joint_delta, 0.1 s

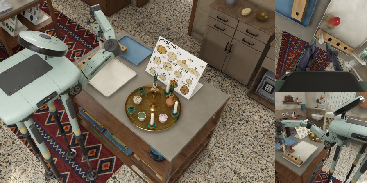R joints 13 110 -84 82 -71 98 -48, 706 281 985, 0 0 -100, -87 -49 0, 31. Torso joints 620. Base. Camera -315 -1086 2377, 46 43 -78, 69 -73 1

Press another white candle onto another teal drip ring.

R503491494509493490502500 B500500500
